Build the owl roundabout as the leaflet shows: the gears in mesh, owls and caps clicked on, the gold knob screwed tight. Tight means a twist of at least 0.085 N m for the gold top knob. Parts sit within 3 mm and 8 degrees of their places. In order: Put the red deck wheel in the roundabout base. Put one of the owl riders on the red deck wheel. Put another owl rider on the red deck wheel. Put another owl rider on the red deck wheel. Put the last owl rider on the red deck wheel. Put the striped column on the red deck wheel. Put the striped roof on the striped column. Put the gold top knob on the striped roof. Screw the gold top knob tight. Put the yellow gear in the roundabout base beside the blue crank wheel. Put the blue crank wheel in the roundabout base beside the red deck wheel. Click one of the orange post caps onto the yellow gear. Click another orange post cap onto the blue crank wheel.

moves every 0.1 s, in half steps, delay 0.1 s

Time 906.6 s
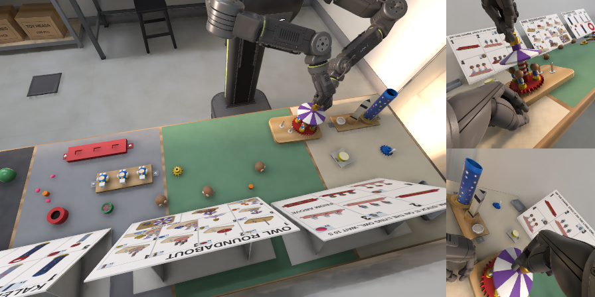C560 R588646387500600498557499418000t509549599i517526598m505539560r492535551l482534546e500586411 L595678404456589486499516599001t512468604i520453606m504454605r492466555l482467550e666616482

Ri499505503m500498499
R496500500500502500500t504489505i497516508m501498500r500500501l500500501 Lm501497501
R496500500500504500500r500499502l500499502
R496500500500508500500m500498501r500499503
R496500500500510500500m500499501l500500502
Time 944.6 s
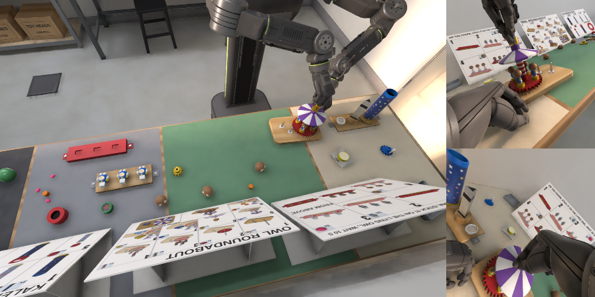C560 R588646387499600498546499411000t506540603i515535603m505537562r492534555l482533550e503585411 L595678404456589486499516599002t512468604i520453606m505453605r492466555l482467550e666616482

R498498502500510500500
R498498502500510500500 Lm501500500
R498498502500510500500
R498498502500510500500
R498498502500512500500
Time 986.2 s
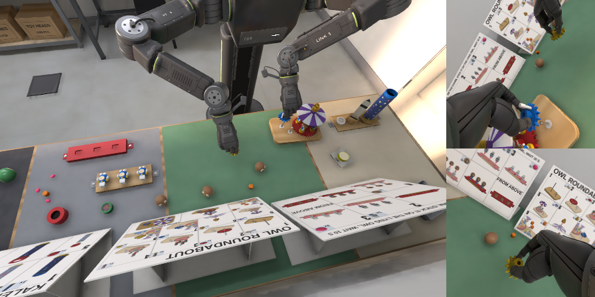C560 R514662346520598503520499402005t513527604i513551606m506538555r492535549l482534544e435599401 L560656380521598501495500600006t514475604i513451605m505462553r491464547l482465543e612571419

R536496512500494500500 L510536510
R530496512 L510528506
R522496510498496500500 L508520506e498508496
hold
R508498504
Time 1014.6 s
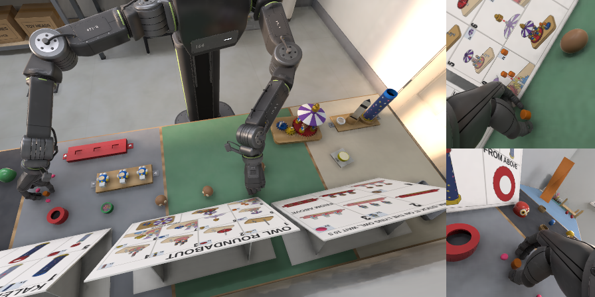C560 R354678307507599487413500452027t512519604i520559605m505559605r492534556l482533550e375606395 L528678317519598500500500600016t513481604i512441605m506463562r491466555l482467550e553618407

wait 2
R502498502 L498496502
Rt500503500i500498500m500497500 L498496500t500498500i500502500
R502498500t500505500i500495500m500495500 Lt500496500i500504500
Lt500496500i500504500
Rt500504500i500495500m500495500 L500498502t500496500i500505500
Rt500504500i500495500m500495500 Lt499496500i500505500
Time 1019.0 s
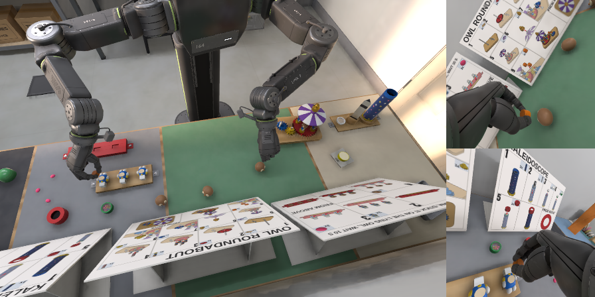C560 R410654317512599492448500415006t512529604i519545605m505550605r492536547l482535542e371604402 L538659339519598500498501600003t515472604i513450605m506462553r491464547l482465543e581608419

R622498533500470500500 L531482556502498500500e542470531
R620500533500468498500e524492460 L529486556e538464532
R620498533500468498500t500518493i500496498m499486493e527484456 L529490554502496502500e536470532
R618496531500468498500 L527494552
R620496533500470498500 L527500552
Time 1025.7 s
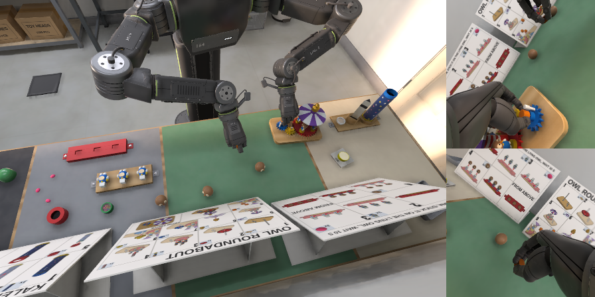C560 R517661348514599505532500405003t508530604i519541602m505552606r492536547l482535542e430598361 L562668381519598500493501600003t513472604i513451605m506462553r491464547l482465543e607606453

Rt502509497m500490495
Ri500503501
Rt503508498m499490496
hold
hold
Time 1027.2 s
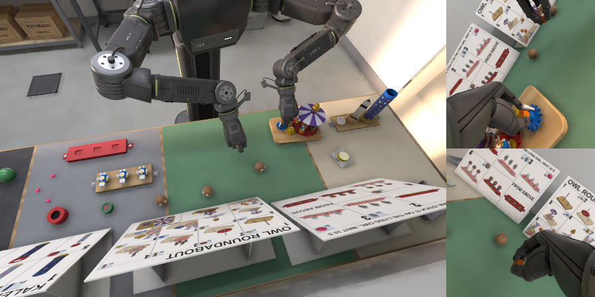C560 R517661349514599505532500405007t513528605i519546605m505550605r492536548l481535543e430598361 L562669381519598500493501600003t512472604i513451605m506462553r491464547l482465543e607606453

Rr500500499
hold
hold
Ri499498499m500493497
Rl500500499 L500504502
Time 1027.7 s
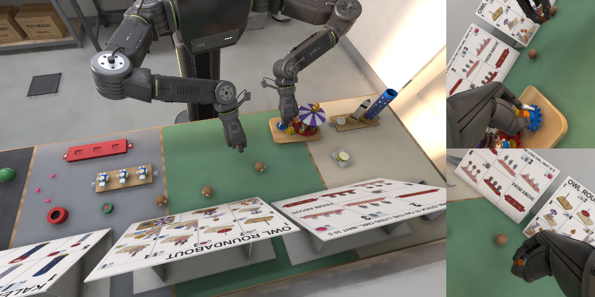C560 R517661349514599505532500405007t512528604i519545604m505550605r492536547l481535543e430598361 L562669381519598500493501600003t512472604i513451605m506462553r491464547l482465543e607606453

Rt500509498 L498502502
L498500502
Le498492494
Re500496500 L500500502
hold
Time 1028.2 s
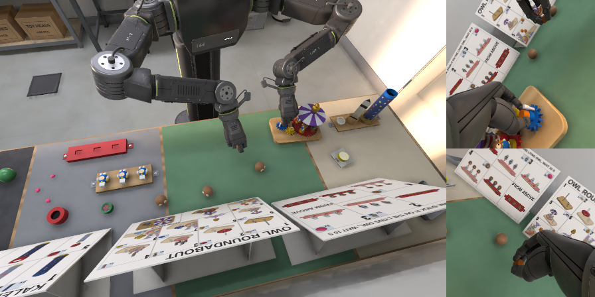C560 R517661348514599505532500405007t512528605i519545604m505550605r492536547l481535542e430598361 L562669381519598500493501600003t512472604i513451605m506462553r491464547l482465543e607605453

hold
L498500502
hold
hold
L498498502
hold
L500496502
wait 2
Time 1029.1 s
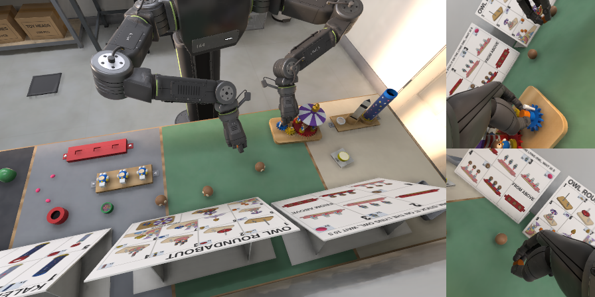C560 R517661348514599505532500405007t512528605i519545604m505550605r492536547l481535542e430597361 L562668381519598500493501600003t513472604i513451605m506462553r491464547l482465543e607605453

L498496502
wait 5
Lt501490497i501509497
Lt501500500i500501500
Lt500501500i500499500
Lt500501500i500499500
Lt500502500i500498500
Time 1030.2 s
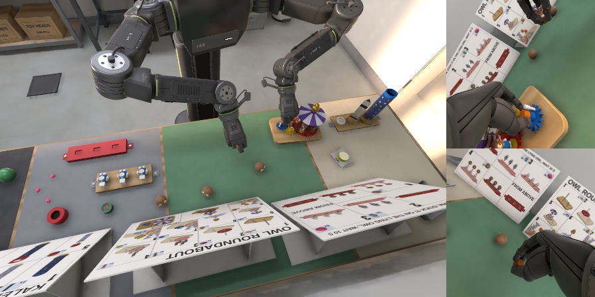C560 R517661348514599505532500405007t512528605i519545604m505550605r492536547l481535542e430597361 L562668381519598500493501600006t514474604i513449605m506462553r491464547l482465543e607604453

Lt500502500i500498500
Lt500504500i500495500m500501504r500500501l500500502
Lm500501503r500502505l500501502
Lt499502500m500500505r500501504l501502505
Lm500500505l500501503
L498496502m500500505r501501503
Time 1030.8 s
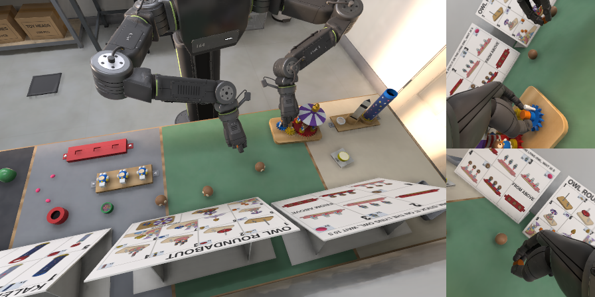C560 R517661348514599505532500405007t512528605i519545604m505550605r492536547l481535542e430597361 L562668381519598500493501600013t513478604i513443605m506463558r491465551l482467547e607604453

L498492504m500501503l500500501
L498484504m499500502r500501503l501500501
L500478502l501501503
L498470504m500500501
L496460506r500500501
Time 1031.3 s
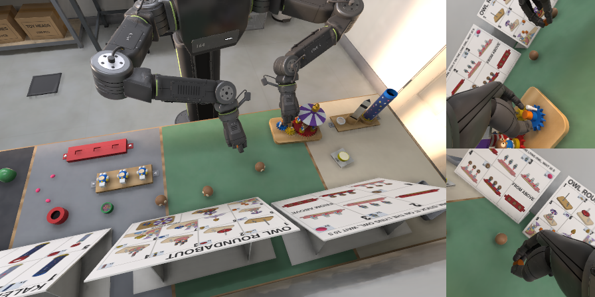C560 R517661348514599505532500405007t512528605i519545604m505550605r492536547l481535542e430597361 L562665381519598500493501600013t513479604i513443605m505463562r491467555l482468550e607603453

L492448514
L490438524
L492432532
L494432538500498500500e506454528
L511436542500494502500e506454540
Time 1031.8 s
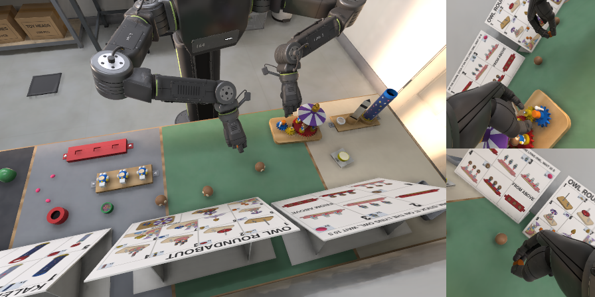C560 R517661348514599505532500405007t512528605i519545604m505550605r492536547l481535542e430597361 L560655385519598500493501600013t513479604i513443605m506464562r492467556l482468550e608599456

L531444548500486504500e513458562
R504498504 L551452553500478508500
R512500508498498502500 L565458557500474508500
R526500516 L573462557500472510500
R542502521 L577462555500472508500
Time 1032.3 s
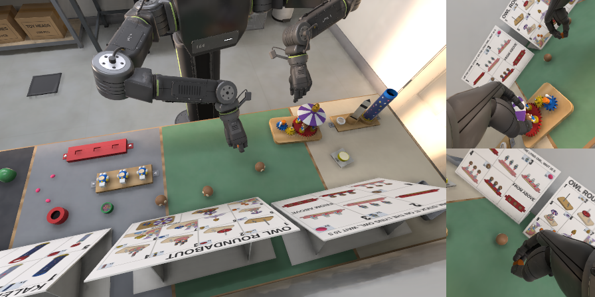C560 R519661349513599504533500406007t512528605i519545604m505550605r492536547l481535542e432597360 L569644395515599502480501598013t513479604i513443605m506464562r492467556l482468550e611593472

R556502529498498502500 L581466555500472508500
R570502535498498504500e588484501 L583470555500474508500
R577502541498496504500e600472507 L587478555500474508500
R581502541 L589486553498474508500
R583502541498496504500e602480517 L589492553496474508500
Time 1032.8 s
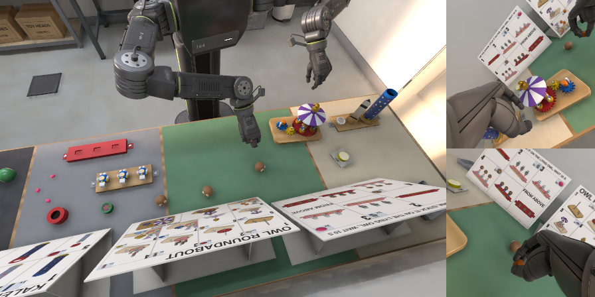C560 R530661355511599504534500406007t512528605i519545604m505550605r492536547l481535542e444596360 L584639405509600503465500594013t513479604i513443605m506464562r492467556l482468550e611596489

R583502541t501509497i500497499e602478523 L591498551496474506500
R581502541498496504500e598482527 L593498551496474506500
R581502541e592492529 L593498549496474506500
R581500541498496504500 L589498545496476506500
R580500539 L581498541498478506500
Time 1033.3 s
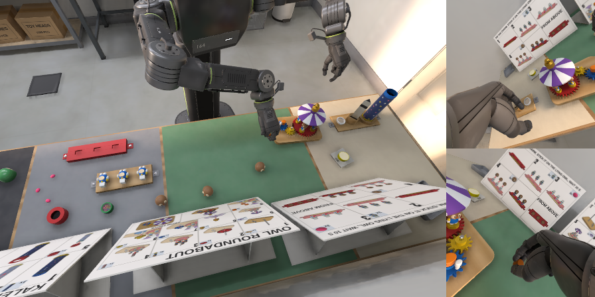C560 R548662363508600503536500407006t512528604i519544604m505550605r492536547l481535542e467592366 L604639415502600501448500585013t513479604i513443605m506464562r492467556l482468550e607603509

R576502539498496502500 L568500533498482504500
R568504535e566534529 L552498525498484502500
R558506533498498500500e552548523 L534498518
R548506531e542556519 L518498510500494500500
R542506529e538554520
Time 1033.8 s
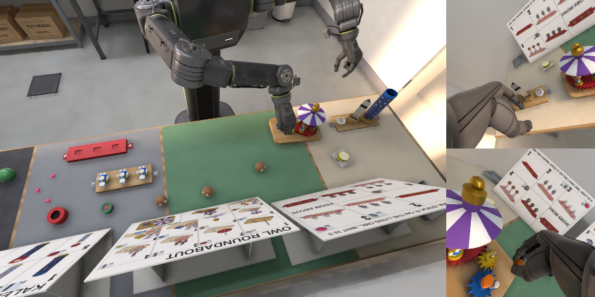C560 R562663370506600502538500408006t512528604i519544604m505550605r492536547l481535542e479598371 L614639420500600500440500580013t513479604i513443605m506464562r492467556l482468550e604606514

R536506528e532554520 Le502498498
R532506524e526546518
R526504520
R520504514
R514502512
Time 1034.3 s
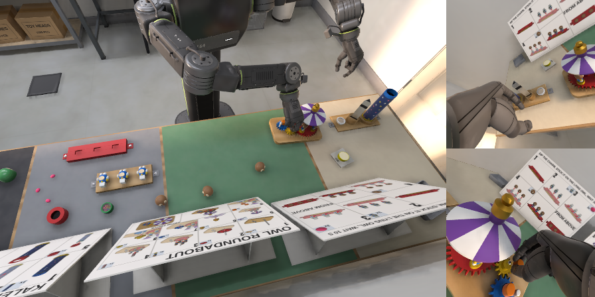C560 R569665375506600502538500408006t512528604i519544604m505550605r492536547l481535542e485606375 L615639420500600501439500580013t513479604i513443605m506464562r492467556l482468550e604606514

R508500506
hold
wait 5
L496496500
hold
hold
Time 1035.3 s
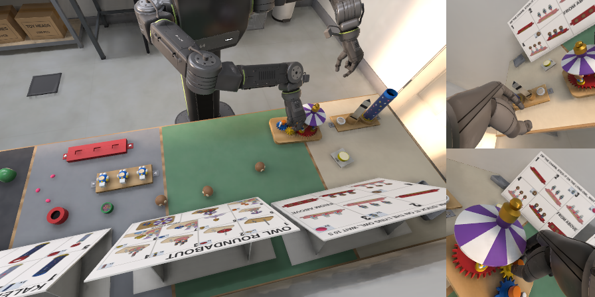C560 R570665375506600502538500408006t512528604i519544604m505550605r492536547l481535542e486606375 L615639420500600501439500580013t513479604i513443605m506464562r492467556l482468550e604606514

hold
hold
R502500500498500504500
R504500500498500506500
hold
R500502500
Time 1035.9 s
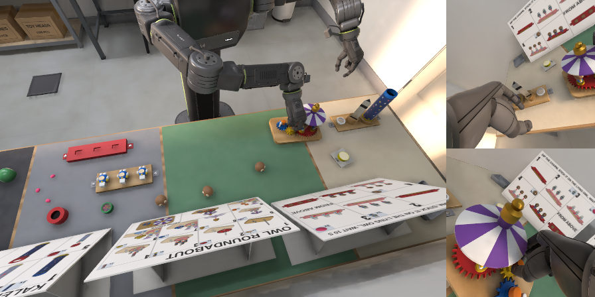C560 R570665375504600502538500408006t512528604i519544604m505550605r492536547l481535542e487606376 L614639420500600501439500580013t513479604i513443605m506464562r492467556l482468550e605606514

hold
R496504500
R498504502
R498506502
hold
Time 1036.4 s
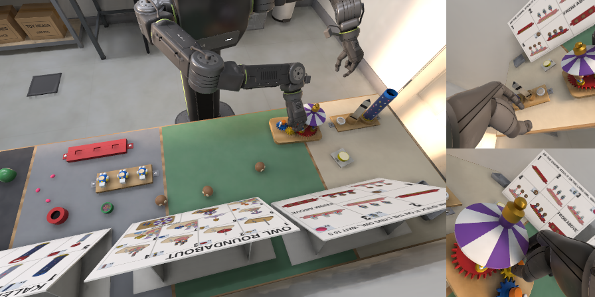C560 R571666375503600501538500408006t512528604i519544604m505550605r492536547l481535542e487606377 L614639420500600501439500580013t513479604i513443605m506464562r492467556l482468550e605606514

R498504502
hold
R496504502500500498500
R496504500
R498506500500500496500
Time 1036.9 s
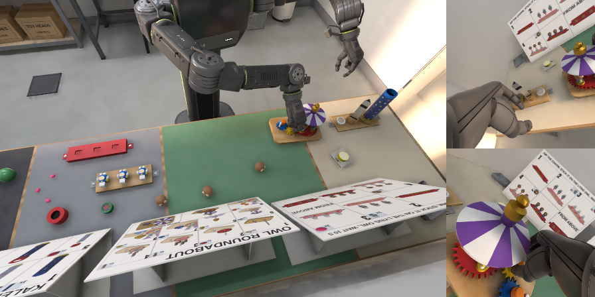C560 R571667375504600501538500408006t512529604i519544604m505550605r492536547l481535542e487607377 L614639420500600501439500580013t513479604i513443605m506464562r492467556l482468550e605606514

R498506500
R498504502502500496500
R498502502
hold
hold
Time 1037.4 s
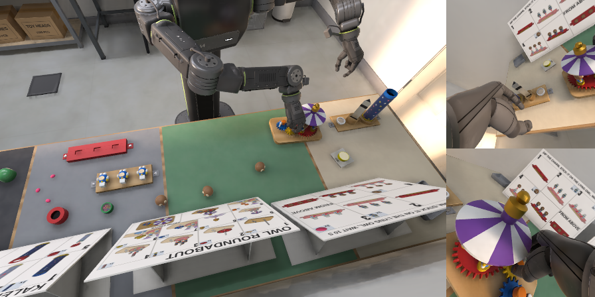C560 R571668375506600502538500408006t512528604i519544604m505550605r492536547l481535542e487608376 L614639420500600501439500580013t513479604i513443605m506464562r492467556l482468550e605606514

Rt500511496i499496498
R498500500t501514495i499494497m499491496
R496500500500500498500
R496502500m500490496
R496502500500500496500e496520498
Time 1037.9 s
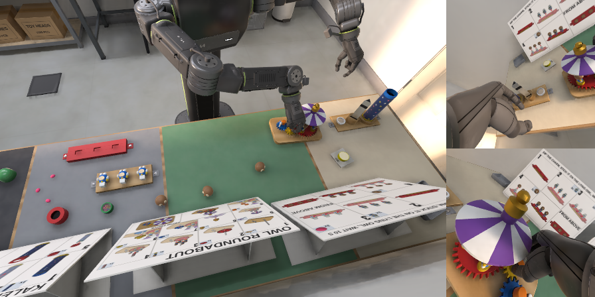C560 R571668375506600502538500408005t512529604i519543603m504550605r492536547l481535542e487608376 L614639420500600501439500580013t513479604i513443605m506464562r492467556l482468550e605606514

Re494524498
hold
R498502502
R498504502
hold
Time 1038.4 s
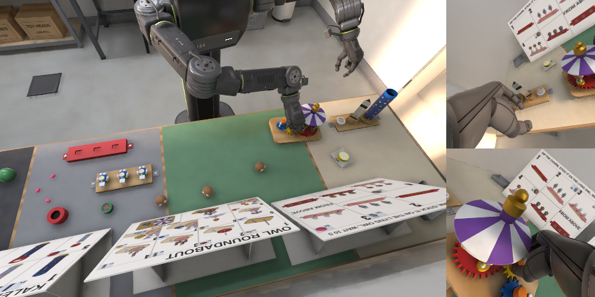C560 R571668375508600502538499408005t512529604i519543603m506550605r492536547l481535542e485611376 L614639420500600501439500580013t513479604i513443605m506464562r492467556l482468550e605605514

hold
hold
R496504502
hold
R496506502
hold
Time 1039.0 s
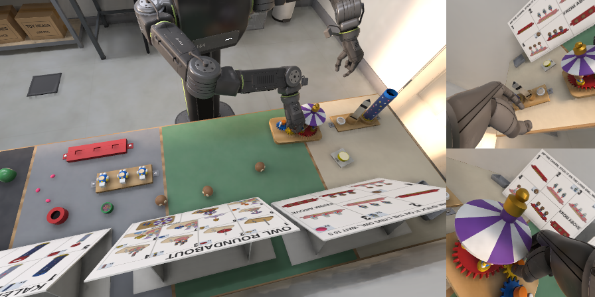C560 R571668375508600502538499408005t512529604i519543603m506550605r492536547l481535542e485611376 L614639420500600500439500580013t513479604i513443605m506464562r492467556l482468550e605605514

hold
R498506500
hold
hold
R498508500
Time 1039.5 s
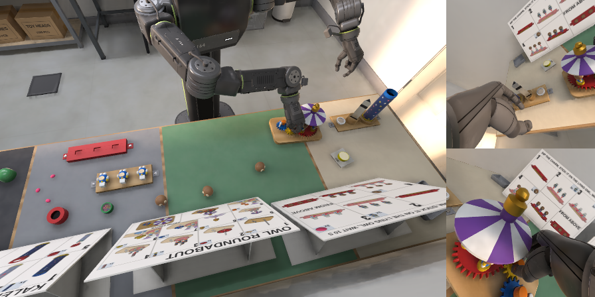C560 R571668375508600502538499408005t512529604i519542603m506550605r492536547l481535542e485611376 L614639420500600500439500580013t513479604i513443605m506464562r492467556l482468550e605605514

hold
R498508502
Rt501515495i499497499
R496508502
Rm499492497
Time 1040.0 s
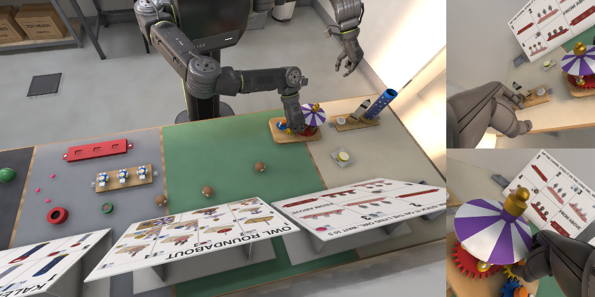C560 R571669375508600502538499408005t513529604i519542603m506550604r492536547l481535542e485611376 L614639420500600500439500580013t513479604i513443605m506464562r492467556l482468550e605605514

hold
hold
hold
Rt501517494i499495498m499489496
R498510500t501518493
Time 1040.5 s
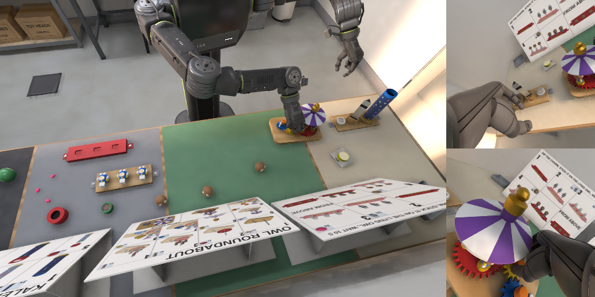C560 R571669375508600502538499408005t513529604i519542603m505550604r492536547l481535542e485611376 L614639420500600500439500580013t513479604i513443605m506464562r492467556l482468550e605605514

R498512500
Ri498495498
R496514502m500491497 L498500500
hold
hold
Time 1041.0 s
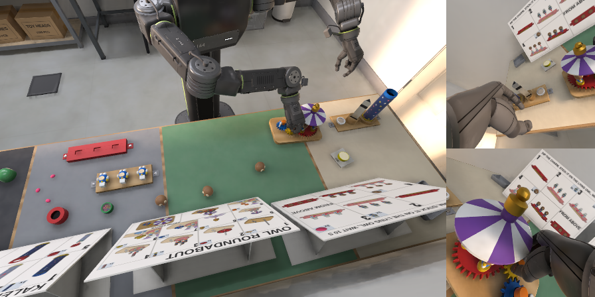C560 R571669375508600502538499408004t513529604i519542603m504549604r492536547l481535542e486611376 L614639420500600500439500580013t513479604i513443605m506464562r492467556l482468550e605605514

R496514502
hold
hold
Rt499518493
R496514502502496502500
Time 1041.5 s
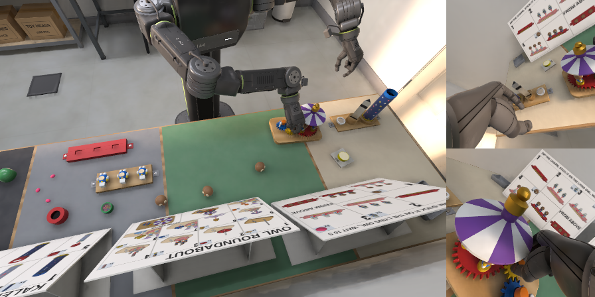C560 R571669375508600502538498408004t513529604i519542603m504549604r492536547l481535542e486611376 L614639420500600500439500580013t513479604i513443605m506464562r492467556l482468550e605605514

R498514502502494504500
R498516502500492504500
R498516502500492502500
R496516502
Rt502520492i500497499
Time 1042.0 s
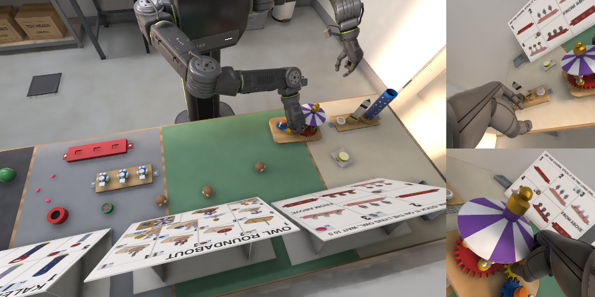C560 R571669375507600502542499409003t513529604i518542603m504549603r492536547l481535542e486611376 L614639420500600500439500580013t513479604i513443605m506464562r492467556l482468550e605605514

R496516502
hold
hold
R498512502
R498508502
